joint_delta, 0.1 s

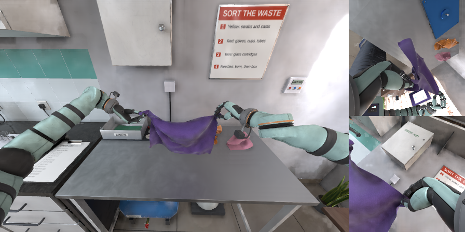R joints 64 77 -48 122 42 -44 82, 544 -170 355, 60 33 -73, 69 25 68, 0, tips 13 37 102, 17 45 105, 4 43 104. L joints 69 56 -40 70 165 -101 161, 546 149 354, 5 -99 13, 23 14 96, 0, tips 15 -39 105, 17 -47 107, 4 -37 104. Torso joints 332. Base. Head 1 27. Camera 110 3 597, 87 2 -50, 2 -100 0

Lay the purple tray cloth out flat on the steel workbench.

R494502502508495497506500t502511495i499490496m500497499 L441411644462489393574500t500483492i499519492m500503498 T503 B500500500 E501500
